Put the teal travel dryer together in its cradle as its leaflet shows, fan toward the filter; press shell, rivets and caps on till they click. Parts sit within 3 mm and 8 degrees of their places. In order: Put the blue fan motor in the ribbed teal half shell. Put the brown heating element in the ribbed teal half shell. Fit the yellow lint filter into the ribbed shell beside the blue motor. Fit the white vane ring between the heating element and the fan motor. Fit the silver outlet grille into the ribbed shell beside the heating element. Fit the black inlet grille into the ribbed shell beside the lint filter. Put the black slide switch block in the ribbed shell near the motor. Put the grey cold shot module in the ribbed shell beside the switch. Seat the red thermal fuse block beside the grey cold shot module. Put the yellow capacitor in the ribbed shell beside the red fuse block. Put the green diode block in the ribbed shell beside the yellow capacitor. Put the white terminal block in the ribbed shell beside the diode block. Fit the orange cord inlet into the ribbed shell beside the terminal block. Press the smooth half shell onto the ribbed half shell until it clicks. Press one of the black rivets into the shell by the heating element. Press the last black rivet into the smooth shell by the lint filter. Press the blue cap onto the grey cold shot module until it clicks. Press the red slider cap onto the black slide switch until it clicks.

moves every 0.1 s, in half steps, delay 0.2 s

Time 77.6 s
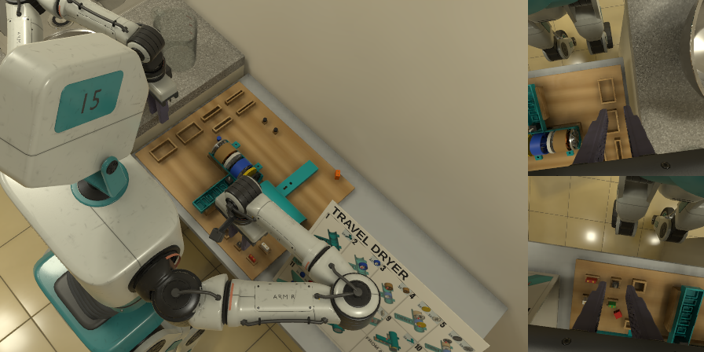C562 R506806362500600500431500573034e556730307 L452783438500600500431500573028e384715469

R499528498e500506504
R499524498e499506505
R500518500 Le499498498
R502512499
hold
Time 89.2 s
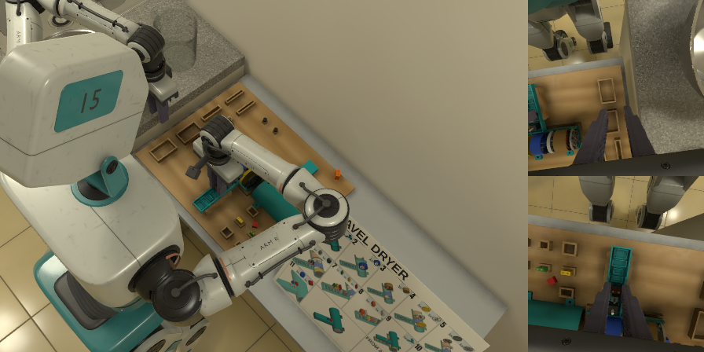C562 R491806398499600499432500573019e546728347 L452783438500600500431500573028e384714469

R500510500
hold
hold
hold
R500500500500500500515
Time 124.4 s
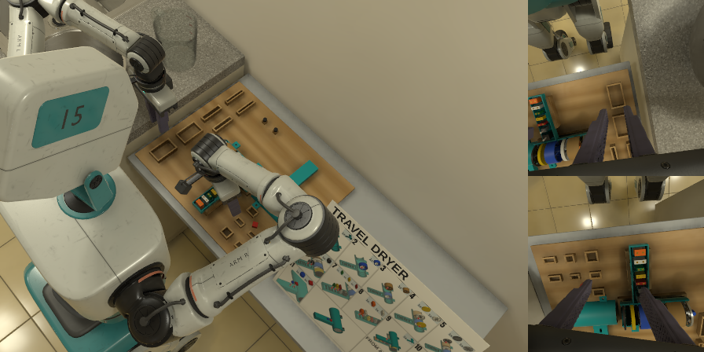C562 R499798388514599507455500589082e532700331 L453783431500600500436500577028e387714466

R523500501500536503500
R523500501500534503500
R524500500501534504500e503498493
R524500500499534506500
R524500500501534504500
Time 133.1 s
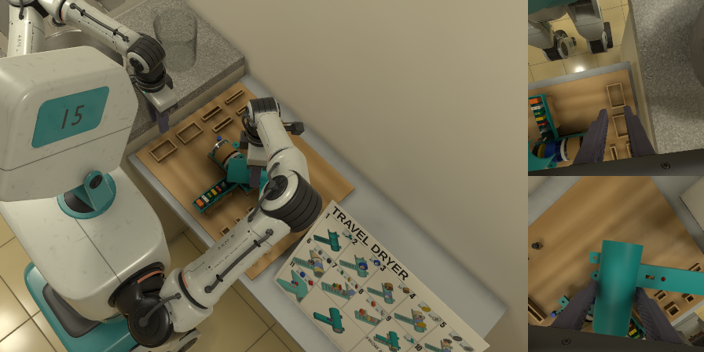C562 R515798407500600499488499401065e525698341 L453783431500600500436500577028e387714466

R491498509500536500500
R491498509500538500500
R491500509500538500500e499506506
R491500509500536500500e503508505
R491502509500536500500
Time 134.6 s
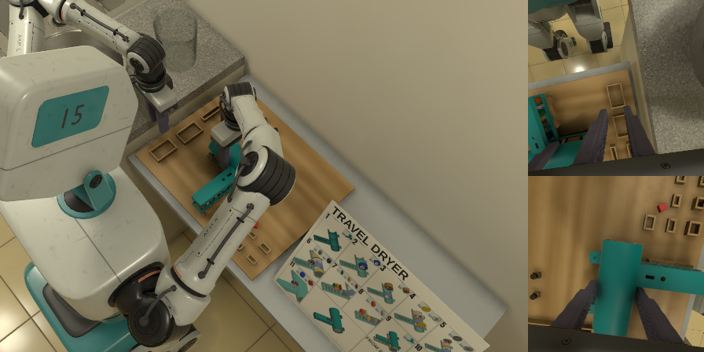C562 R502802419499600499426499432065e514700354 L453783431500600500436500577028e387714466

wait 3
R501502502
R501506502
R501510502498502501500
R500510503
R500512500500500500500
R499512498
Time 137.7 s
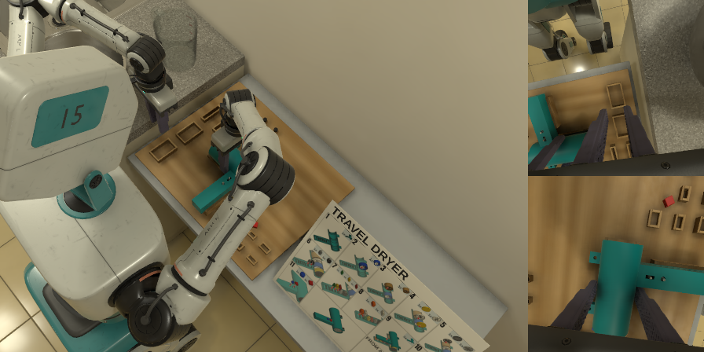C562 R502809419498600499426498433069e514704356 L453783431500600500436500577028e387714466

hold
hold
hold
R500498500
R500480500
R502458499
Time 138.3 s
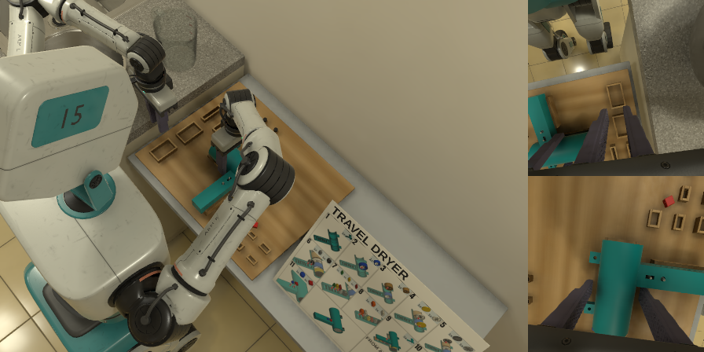C562 R502809419498600499426498433079e514704356 L453783431500600500436500577026e387714466

R503434493
R504420485
R510420466500498500500
R516430450500492500500 L504500502
R516452447500480500500 L520500508
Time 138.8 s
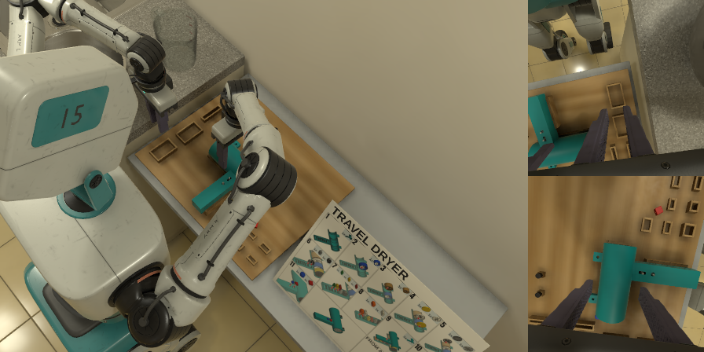C562 R502795418499600499426499433079e515697351 L453784431500600500436500577026e387714466

R516476447498470501500 L543500516
R516490450497464500500 L567500526
R516494450499464498500 L583500534500498500500
R517498448500464500500 L593500537e573492492
R517500448500464500500 L599500540502498499500e575494488
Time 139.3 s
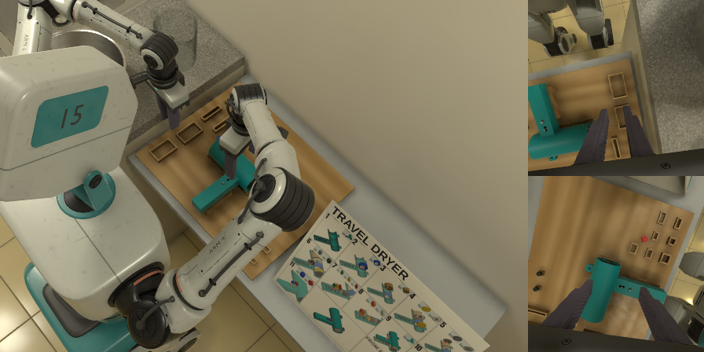C562 R507784404499600499442499419079e520688336 L462783434500600500436500577026e394714467

R517500448500464500500 L602500540e577500484
R515500448500464500500 L602500540500498497500e581504479
R516500447499466498500 L602500540e580506475
R516500447499466498500 L602502540e586510469
R517500448498464501500 L601508541502498499500e587514460
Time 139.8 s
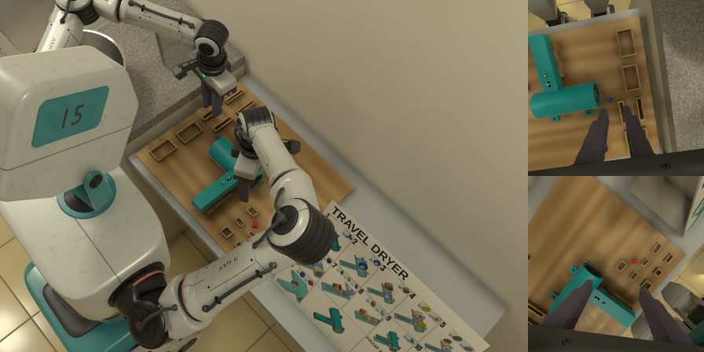C562 R511783389499600500473500404079e528687322 L489783445499600499435500576026e416713463

R517500448498464501500 L599520540
R518500446500466500500 L591542536
R517500441500470500500 L578562530502498496500
R521500429499484498500 L555576522
R524500419499496498500 L533580516503498498500
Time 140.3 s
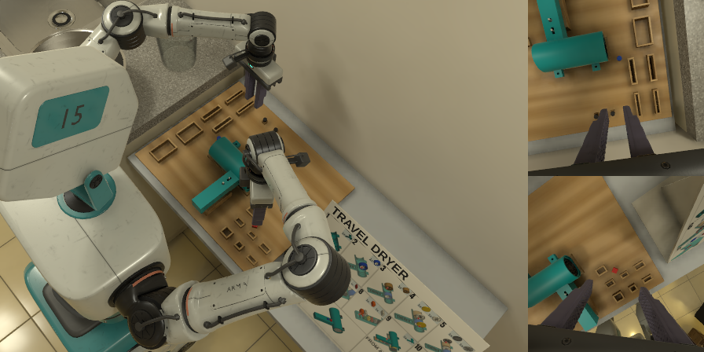C562 R516783375500600500507500400079e533690306 L515788455499600499434500575026e441720451

R519500430e515534421 L516568508
R516500450 L510550503
R510502473 L504526502
R503500490 L501508502
hold
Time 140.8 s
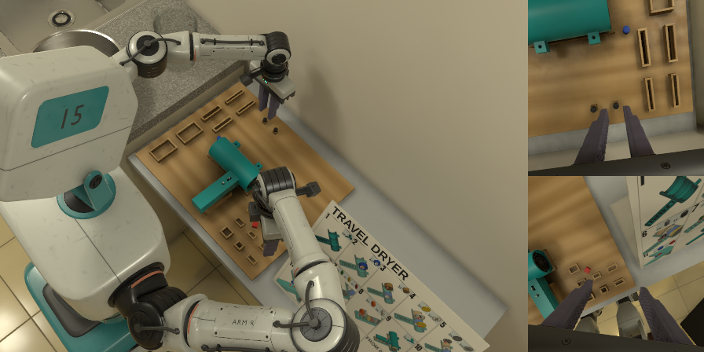C562 R521783357500600501514501401079e536696285 L524807459499600500433500574026e451732444

hold
L500512500
L498522501
L498524501
L500522500
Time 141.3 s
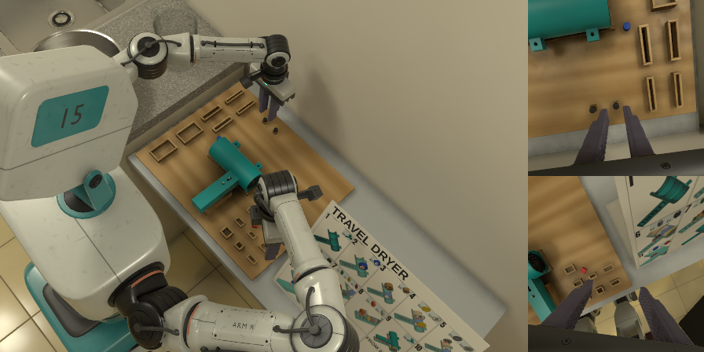C562 R521783355500600500514500401079e536697284 L524809459500600500433500574026e451733444

L500518500
L500512500
L500506500
L500502500
hold
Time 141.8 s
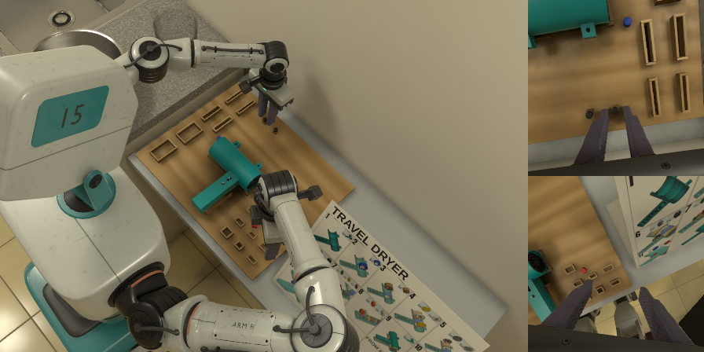C562 R521783355500600500514500401079e536697284 L524814459500600500433500574026e451736444

hold
L500500500500500500474
hold
hold
hold
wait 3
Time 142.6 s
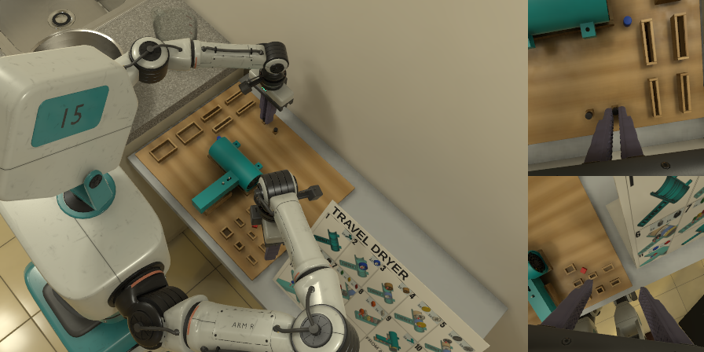C562 R521783355500600500514500401079e536697285 L523814459500600500433500574010e451736444

hold
L500478500
L498452497e495470506
L489430488e480452517
L479424473e469444525
L461436452
L445458433497500502500
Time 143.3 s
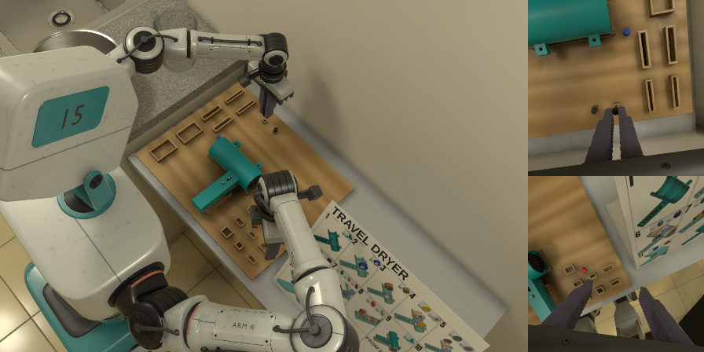C562 R521783355500600500514500401079e536697284 L522803457500600501433500574010e449730446

L437480422
L436500420e455478527
L448524434
L465542454
L482546478
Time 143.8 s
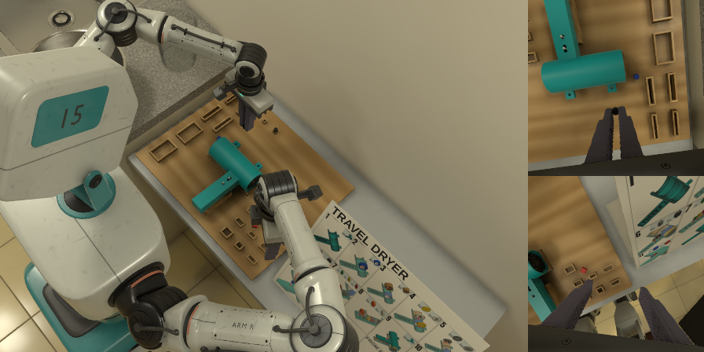C562 R521784355500600500514500401079e536697284 L507796439500600500433500574010e435720455

L494538495
L499522498
hold
hold
hold
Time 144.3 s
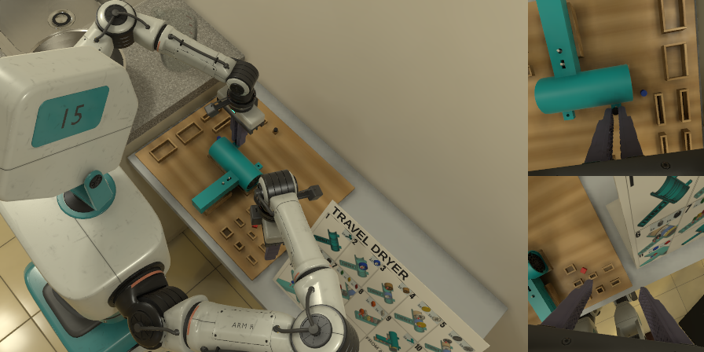C562 R521783355500600500514500401079e536697284 L504805434499600499433500574010e434723457

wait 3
L500502503
L500504503500498500500
L500506503
L498504501
L500504500
L500506500
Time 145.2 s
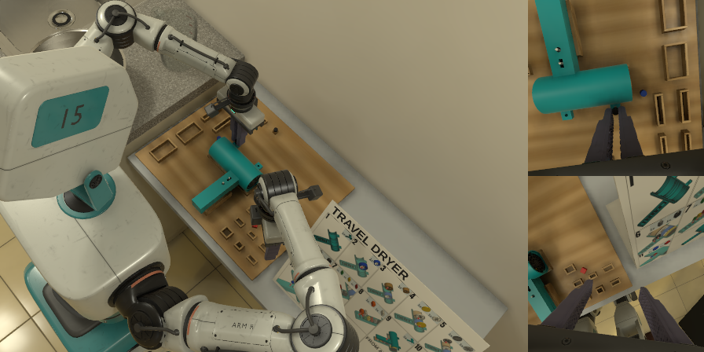C562 R521783355500600500514500401079e536697284 L503806435499600499432500573010e433724457

hold
hold
hold
L500502500
L500506500
L500510500
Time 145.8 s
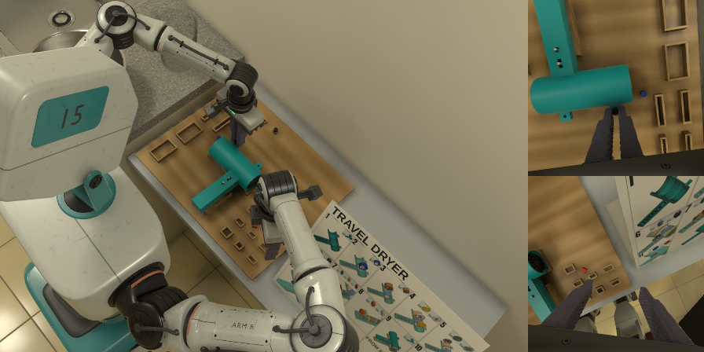C562 R521783355500600500514500401079e536697284 L503807435500600499432500573010e433724457

L500508500
L502506499
hold
hold
L500504500
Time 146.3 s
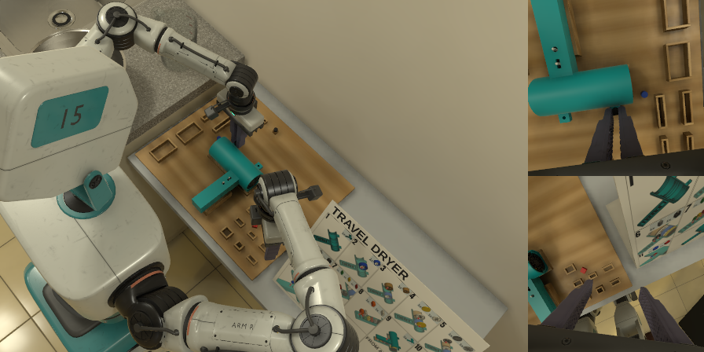C562 R521783355500600500514500401079e536697284 L503808435499600499432500573010e434725457

hold
hold
L500500500
hold
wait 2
L500500500
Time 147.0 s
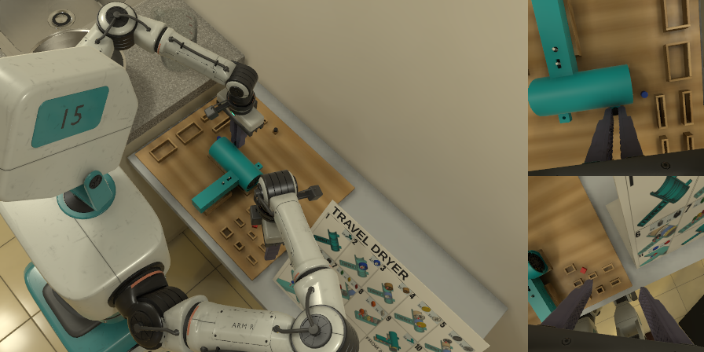C562 R521783355500600500514500401079e536697284 L503808435499600499432500573010e434725457

hold
hold
hold
L500500500500500500516
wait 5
L500496500
L500482500
L504464502
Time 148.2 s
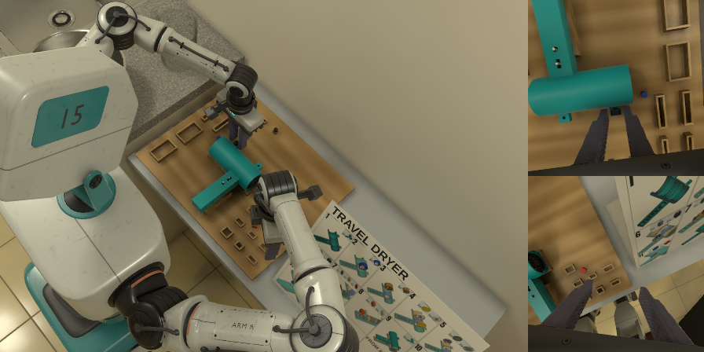C562 R521783355500600500514500401079e536697284 L503808435500600499432500573026e434725457

L521454512
L543456523
L564474535
L576492544
L580502547
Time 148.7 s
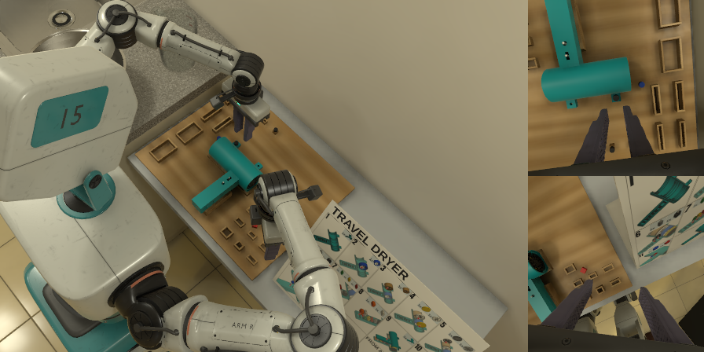C562 R521783355500600500514500401079e536697284 L508799437500600499432500573026e436722455

L576508544
L561526535503500498500
L546542526
L527544518
L514538510
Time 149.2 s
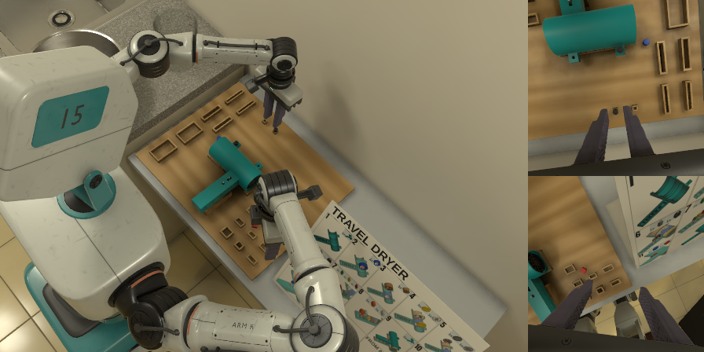C562 R521783355500600500514500401079e536697285 L528800448499600498432500573026e454729440

L506524505
hold
hold
L500500500
hold
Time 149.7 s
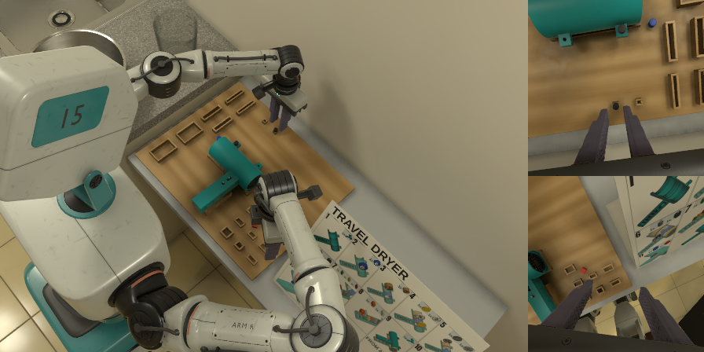C562 R521783355500600500514500401079e536697284 L531808451500600500432500573026e459735433

L500502500
L500514500
L500528500
L500532500
L500524500
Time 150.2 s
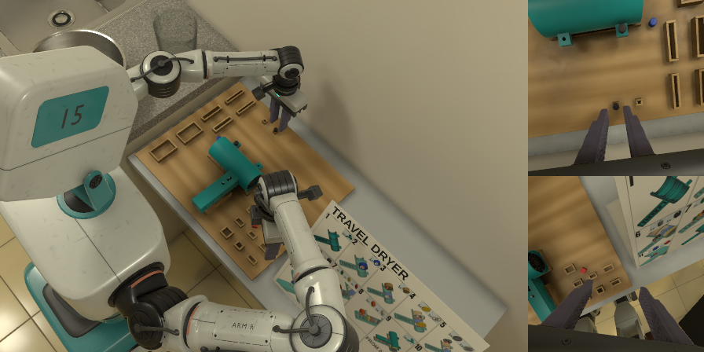C562 R521783355500600500514500401079e536697284 L531809451500600500432500573026e459736433

L500514500
hold
L500500500
hold
L500498500500500500474
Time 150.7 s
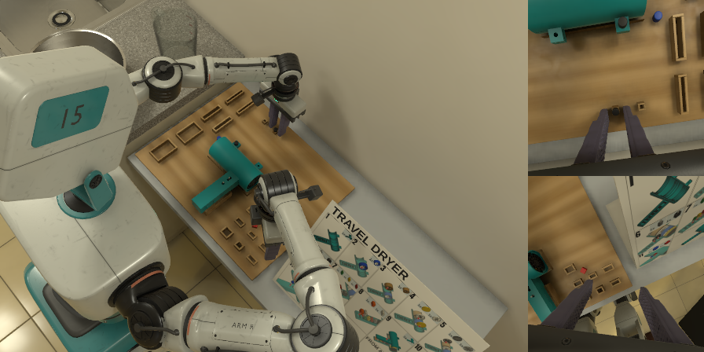C562 R521783355500600500514500401079e536697284 L531815451500600500432500573026e459739433

hold
L500500500
hold
hold
hold
hold
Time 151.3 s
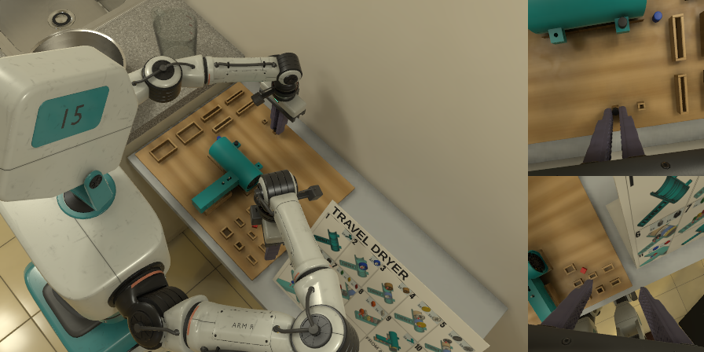C562 R521783355500600500514500401079e536697284 L531814451500600500432500573011e459739433

hold
L500480500
L499458498e495470511
L496440491e487456516
L492432479
L483436456
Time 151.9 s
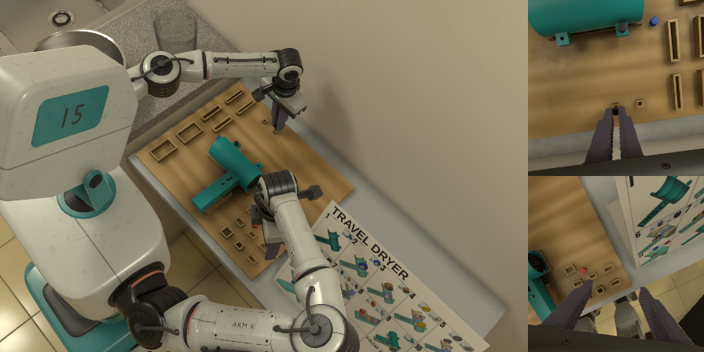C562 R521783355500600500514500401079e536697284 L531808451500600500432500573010e458736434

L474448435
L468470420
L466488414497500502500e481476518
L466502411e487478509
L468512417
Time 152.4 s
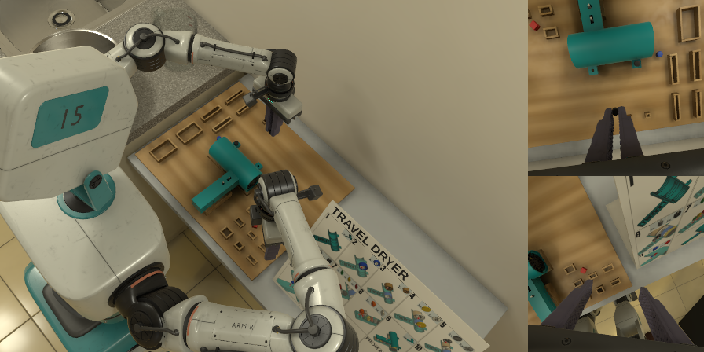C562 R521783355500600500514500401079e536697284 L525795435500600500432500574010e451724442

L476528439
L486542463
L494542482
L499532496
L500518500
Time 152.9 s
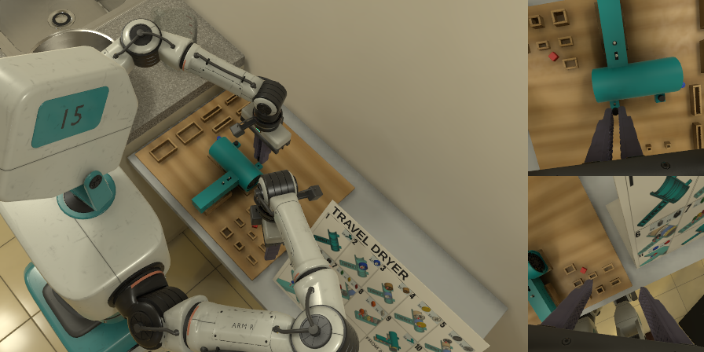C562 R521784355500600500514500401079e536697284 L519802418499600499432500573010e449723444

hold
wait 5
L501502502
L501504502
L500506500
L500506500
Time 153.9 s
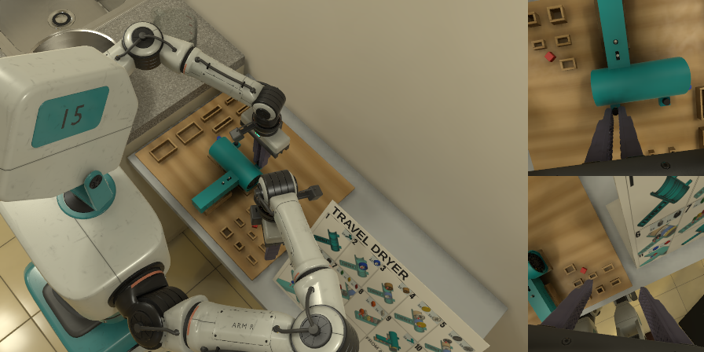C562 R521783355500600500514500401079e536697284 L519805418499600499432500573010e449725444

L500506500
L500504500
hold
L500502500
hold
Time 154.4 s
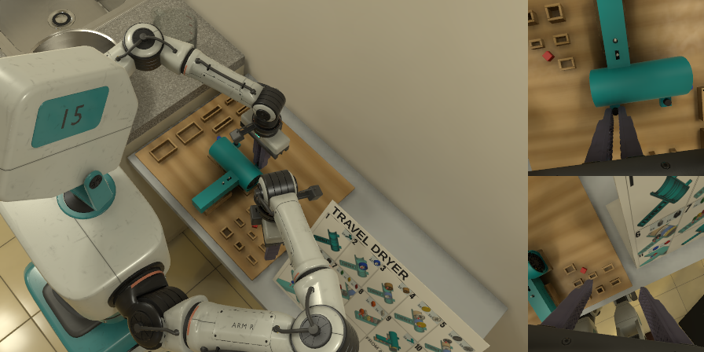C562 R521783355500600500514500401079e536697284 L519806418499600499432500573010e450726444

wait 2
L500504500
L500506500
L500508500
L500508500
L500506500
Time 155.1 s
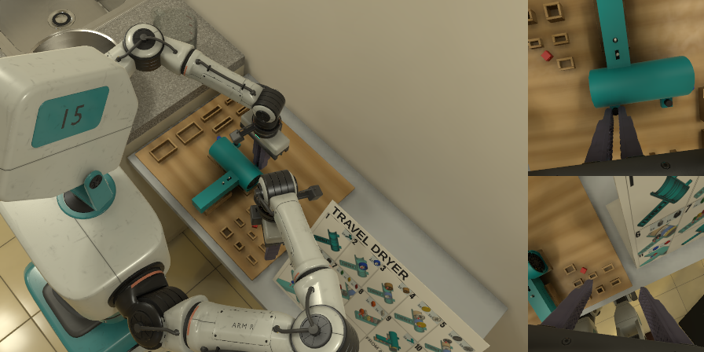C562 R521783355500600500514500401079e536697284 L519807418499600499432500573010e450726444

L500506500
hold
hold
hold
L500500500
hold
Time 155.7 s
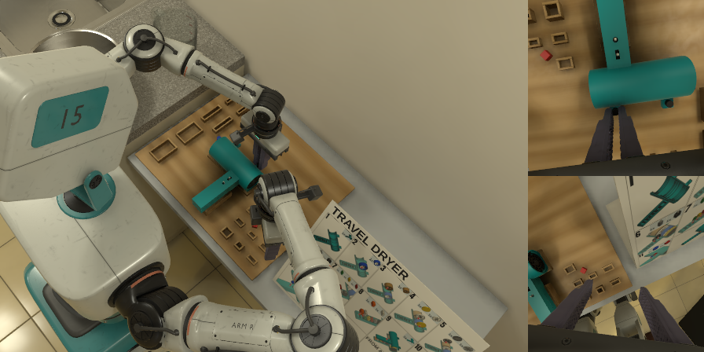C562 R521783355500600500514500401079e536697284 L519808418499600499432500573010e450727444

hold
hold
L500500500
hold
hold
hold
L500500500500500500516
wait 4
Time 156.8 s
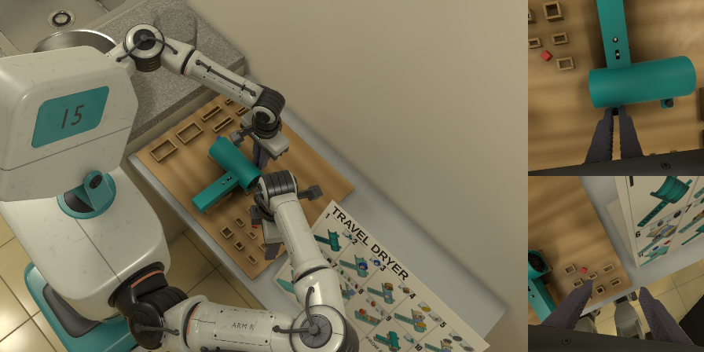C562 R521783355500600500514500401079e536697284 L519808418499600499432500573016e450727444

L500488500
L500468500
L485454513
L462454532
L455466537498488501500
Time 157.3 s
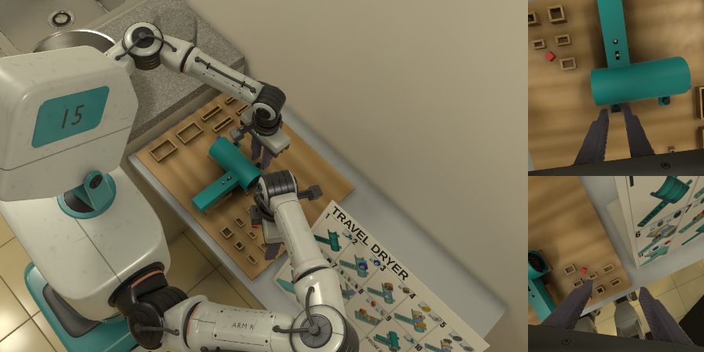C562 R521783355500600500514500401079e536697284 L518803418499600499432500574026e449725444

L463486531498474501500
L472498522500466500500e472486520
L473500521501462502500
L473500521501462502500
L473502521500462500500
